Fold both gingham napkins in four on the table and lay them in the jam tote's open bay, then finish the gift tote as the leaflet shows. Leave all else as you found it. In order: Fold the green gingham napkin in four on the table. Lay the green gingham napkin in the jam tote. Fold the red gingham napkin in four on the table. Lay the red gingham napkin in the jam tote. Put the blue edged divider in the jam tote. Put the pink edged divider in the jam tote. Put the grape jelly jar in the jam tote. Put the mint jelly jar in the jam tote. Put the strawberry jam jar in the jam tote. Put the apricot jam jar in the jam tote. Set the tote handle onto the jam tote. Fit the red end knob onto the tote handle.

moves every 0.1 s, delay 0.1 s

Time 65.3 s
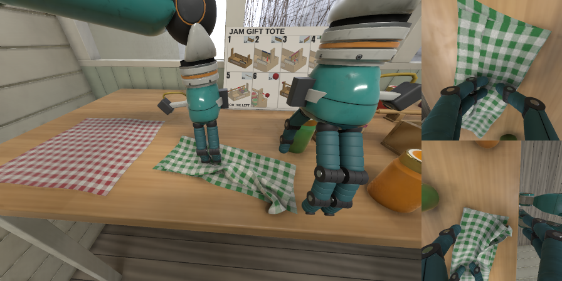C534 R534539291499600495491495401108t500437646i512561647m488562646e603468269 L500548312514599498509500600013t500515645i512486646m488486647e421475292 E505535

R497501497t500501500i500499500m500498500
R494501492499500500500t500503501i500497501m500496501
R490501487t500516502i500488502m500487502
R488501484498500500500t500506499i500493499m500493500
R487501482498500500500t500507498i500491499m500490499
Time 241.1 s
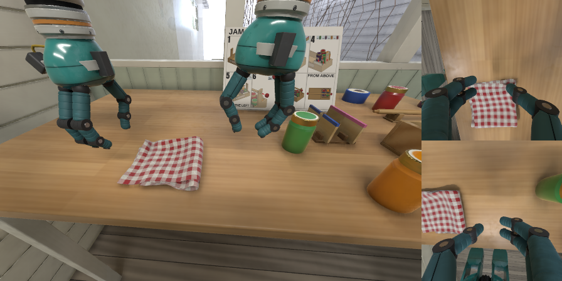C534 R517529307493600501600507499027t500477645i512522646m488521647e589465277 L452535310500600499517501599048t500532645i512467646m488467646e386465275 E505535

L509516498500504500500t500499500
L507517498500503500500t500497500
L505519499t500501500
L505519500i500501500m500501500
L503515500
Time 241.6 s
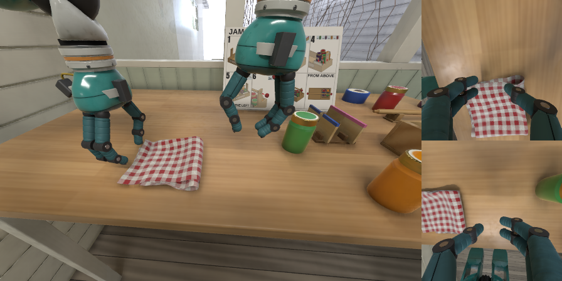C534 R517529307493600501600507499027t500477645i512522646m488521647e589465277 L456544309500600499523500597045t500531645i512469646m488469646e389470278 E505535

L501510500
L500505500
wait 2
L500500500
hold
L500501500
hold
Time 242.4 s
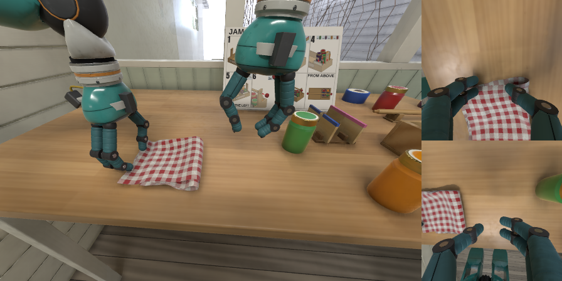C534 R517529307493600501600507499027t500477645i512522646m488521647e589465277 L456548309500600500522500597045t500532645i512469646m488469646e390473278 E505535

L500501500
L500501500
L500502500
L500502500
hold
L500501500
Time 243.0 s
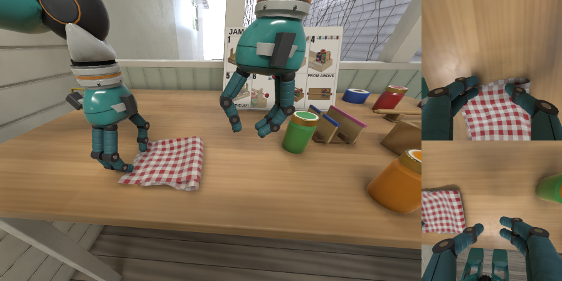C534 R517529307493600501600507499027t500477645i512522646m488521647e589465277 L457549309500600500522500597045t500532645i512469646m488469646e391473278 E505535

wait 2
L501501500
L503501500t500500501
L505501500m500500501
L506501500
L507501500
L507501500
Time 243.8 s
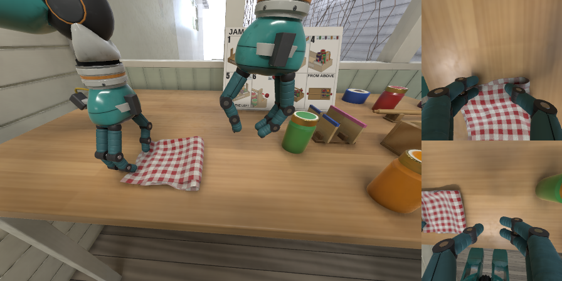C534 R517529307493600501600507499027t500477645i512522646m488521647e589465277 L459549309500600500522500597045t500531646i512469646m488470647e392474279 E505535

L507501500
L507501500
L508501500
L508501500t500501500
L507501500
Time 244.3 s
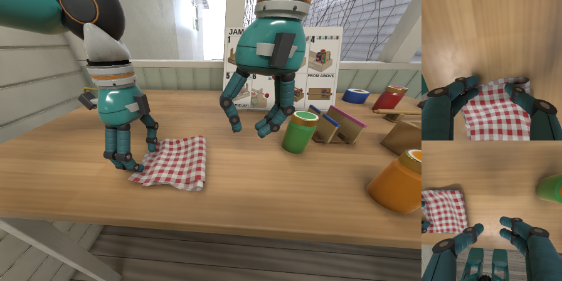C534 R517529307493600501600507499027t500477645i512522646m488521647e589465277 L462549309500600499522500597045t500531646i512469646m488470647e395475281 E505535

L505501500
L504501500
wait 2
Lt500500499
hold
R499500499 L500499500m500500499
R498500499500499500500 L500494500
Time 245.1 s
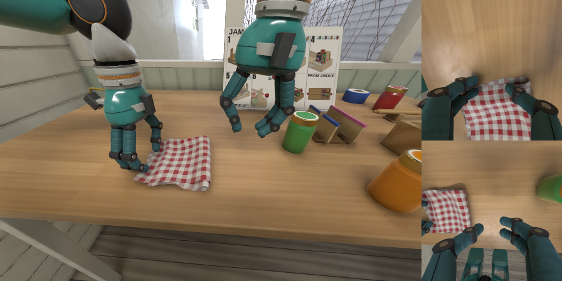C534 R517529307493600501600507499027t500477645i512522646m488521647e589465277 L464549309500600499522500597045t500532645i512469646m488470647e396475282 E505535

R497500499500498500500 L498489500m500499499
R495500499500498500500 L496486500500498500500m500499500
R491501499500498500500 L493484501500497500500t500501500i500499500
R486503500 L487482503500495500500t500501501m500499501
R483505500 L483481503500494500500i500498500m500498500
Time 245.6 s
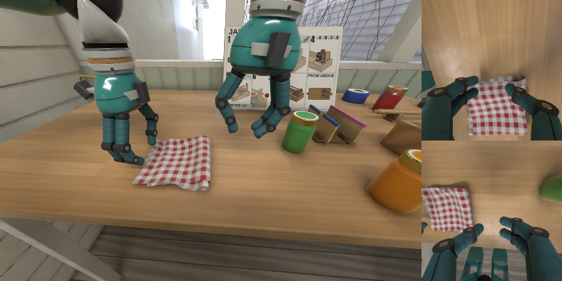C534 R514529307493600500600507501027t500477645i512522646m488521647e587465278 L462543310500600500520500598046t500532645i512469646m488469646e394472281 E505535

R482506501 L480483503500494500500t500501500m500499500
R483506501 L479483503500495500500t500501500m500499500
R484506501 L479484504500496501500
R486506500 L481483503500497501500
R487507499 L481484502
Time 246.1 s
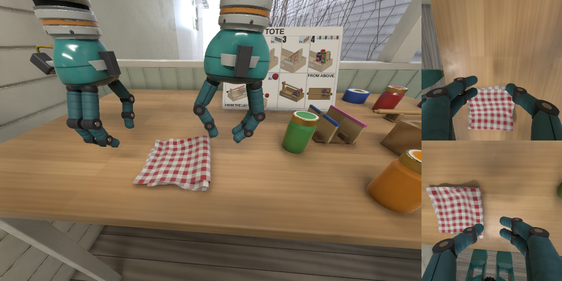C534 R505532307493600500600507502027t500477645i512522646m488521647e579467281 L452533311500600500510500599049t500534645i512468646m488468646e387465276 E505535

R488507499 L481484502
R490506499 L481485502
R492506499 L480485502
R492506499 L479485502
R492506499 L480486502
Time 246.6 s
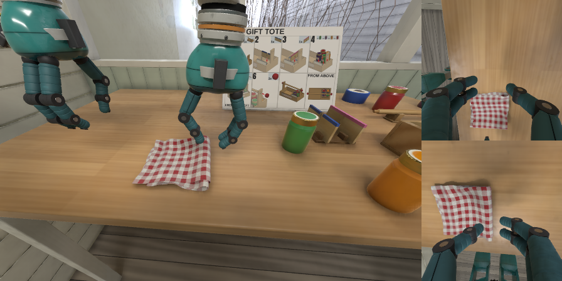C534 R499536307493600500600507502027t500477645i512522646m488521647e573469282 L441524312500600500509500600049t500534646i512467646m488468646e380460270 E505535

R494505500 L482488502
R496505500 L485491502
R497504499 L489493501
R498502499 L493495500
hold
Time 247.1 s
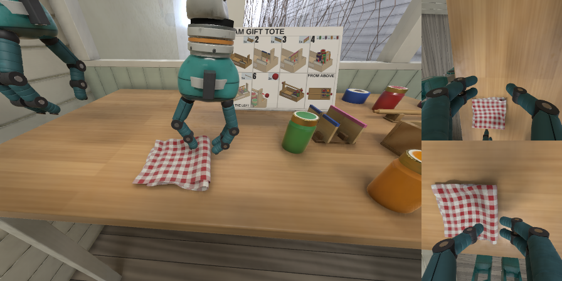C534 R496538306493600500600507502027t500477645i512522646m488521647e571471283 L432518313500600500509500600049t500534646i512467646m488468646e376456265 E505535

hold
hold
R500502501
R500505501
R499510501
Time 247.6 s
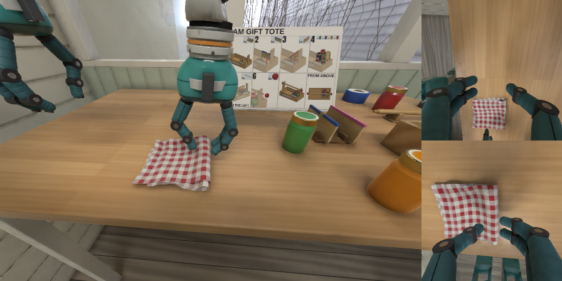C534 R496539307493600500600507502027t500477645i512522646m488521647e570471283 L432518313500600500509500600049t500534646i512467646m488468646e376456264 E505535

R499513502
R499515502
R499515501
R499511500
R500506501
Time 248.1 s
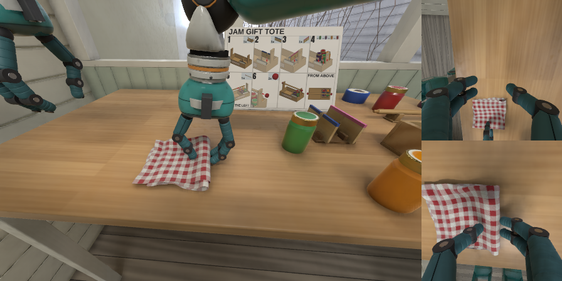C534 R495546307493600500600507502027t500477645i512522646m488521647e569475282 L432518313500600500509500600049t500534646i512467646m488468646e376456264 E505535

R500503501
hold
hold
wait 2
R500502500
R500503500
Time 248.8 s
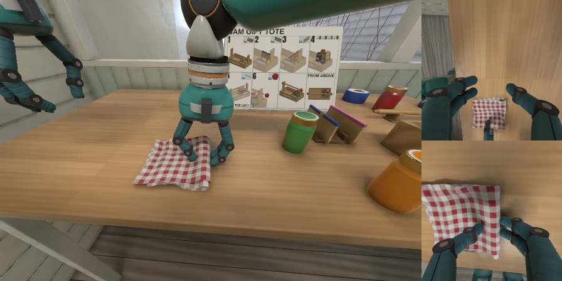C534 R495547307493600500600507502027t500477645i512522646m488521647e569476282 L432518313500600500509500600049t500534646i512467646m488468646e376456264 E505535

R500503500
R499502500
R499503499
R500503499
R500504500
Rm500501500
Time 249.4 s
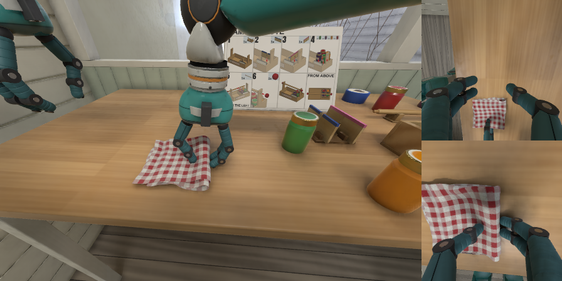C534 R495549307493600501600507502027t500477645i512521646m488521646e568477282 L432518313500600500509500600049t500534646i512467646m488468646e376456264 E505535

R499503500m500501501
hold
Ri500500501m500502501
hold
Ri500500501
Rm500502501
R500502500t500505500i500496501m500496501
hold
Rt500505500i500495500m500495500
Rt500505500i500494500m500494500
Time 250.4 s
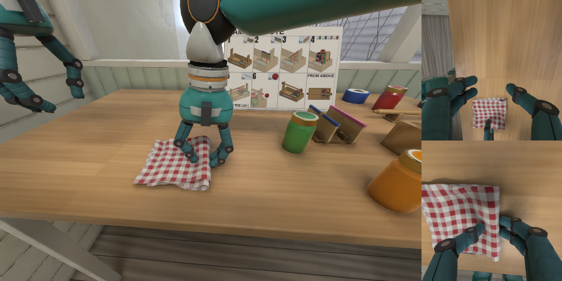C534 R495549308493600501600507502022t500481645i512520647m488519647e568477282 L432518313500600500509500600049t500534646i512467646m488468646e376456264 E505535

Rt500505500i500494500m500494500
R499502499t500505500i500495500m500495500
Rt500505500i500494500m500495500
Rt500505500i500494500m500495500
Rt500505500i500494500m500494500
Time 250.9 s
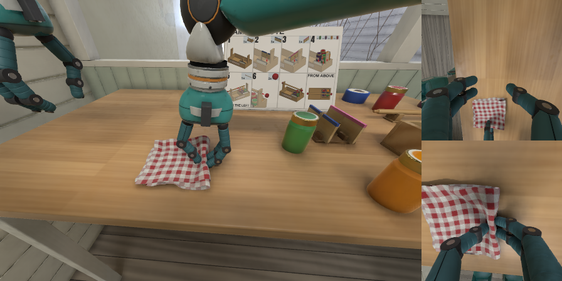C534 R495549308493600501600507502008t500487646i512512647m488513647e568477282 L432518313500600500509500600049t500534646i512467646m488468646e376456264 E505535

R499503500t500506500i500494500m500494500
Rt500504499i500493499m500493499
Rt500501499i500492499m500492499
R501503499t500502499i500494499m500498499
Rt500506498i500495498m500497498
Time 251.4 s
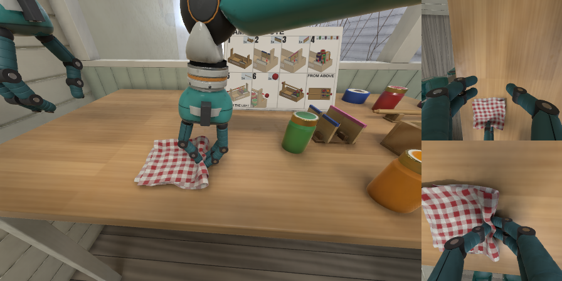C534 R495549308493600501600507502000t500490646i512507648m488508647e568477282 L432518313500600500509500600049t500534646i512467646m488468646e376456264 E505535

Rt500510496i500494496m500495497
R500503500t500512495i500493496m500493497
hold
R501502500500500499500
hold
R499498500500500500500t500512495i500491496m500492497
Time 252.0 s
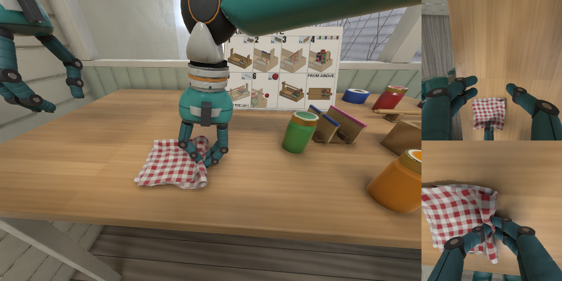C534 R495549308493600501600507502000t500491646i512506647m488508647e568477282 L432518313500600500509500600049t500534646i512467646m488468646e376456264 E505535

R499494500m500491496
R499488499500500499500t500512495i500490496
R500482499
R499477499
R499472500
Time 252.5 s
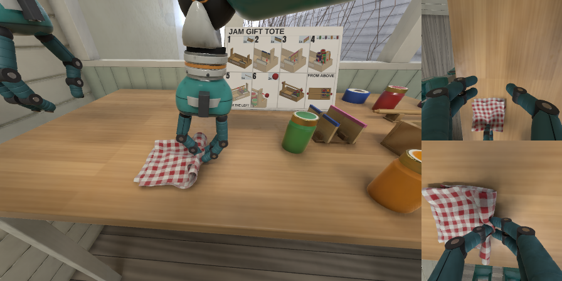C534 R494544307494600501600506502000t500492646i512506647m488506646e568474283 L432518313500600500509500600049t500534646i512467646m488468646e375456264 E505535

R500470500499501500500
R500469499499502500500
R501471498500502499500
R502470499500503500500
R504471500500503500500
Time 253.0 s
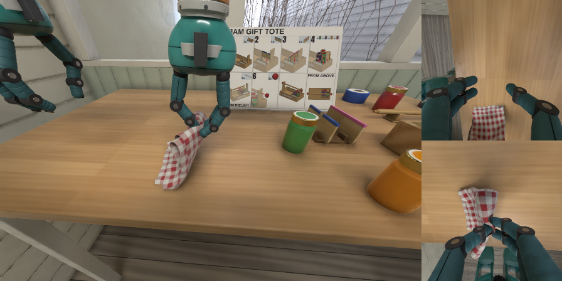C534 R494528307494600501600506499000t500492646i512506647m488506646e569465283 L432518313500600500509500600049t500534646i512467646m488468646e376456264 E505535

R505472500499503500500
R507474501499503501500
R509476501500503501500
R509481500500502501500
R508486499
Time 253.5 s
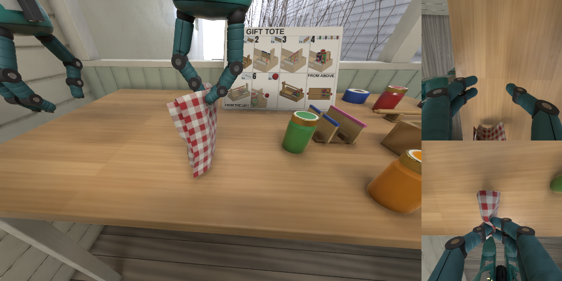C534 R498513307493600501600507494000t500492646i512506647m488506646e573457282 L432518313500600500509500600049t500534646i512467646m488468646e376456264 E505535

R506491500499501500500
hold
hold
hold
hold
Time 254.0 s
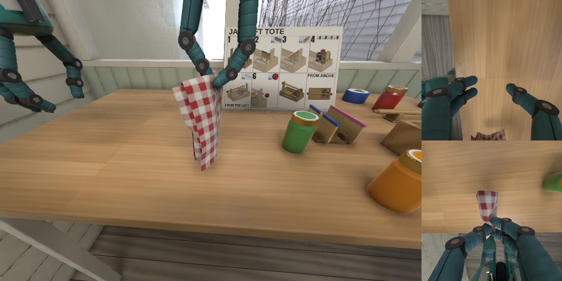C534 R500508307492600500599508492000t500492646i512506647m488506646e575455282 L432518313500600500509500600049t500534646i512467646m488468646e376456264 E505535

hold
hold
hold
hold
hold
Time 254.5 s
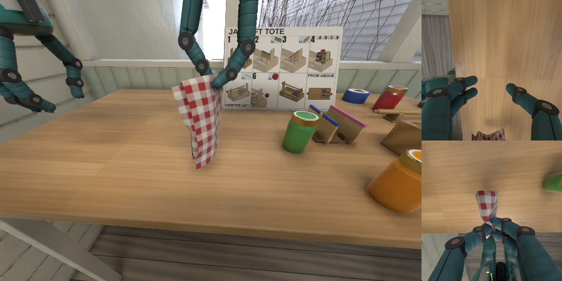C534 R500508307492600500599508492000t500492646i512506647m488506646e575455282 L432518313500600500509500600049t500534646i512467646m488468646e376456264 E505535

hold
hold
hold
hold
hold
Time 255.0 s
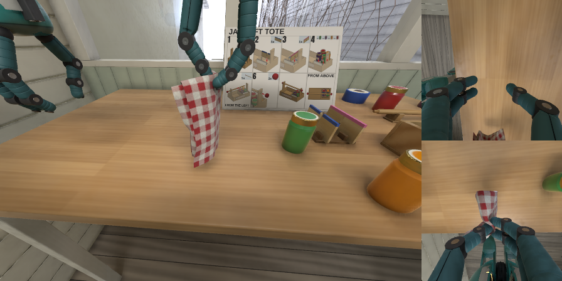C534 R500508307492600500599508492000t500492646i512506647m488506646e575455282 L432518313500600500509500600049t500534646i512467646m488468646e376456264 E505535

hold
hold
hold
hold
hold
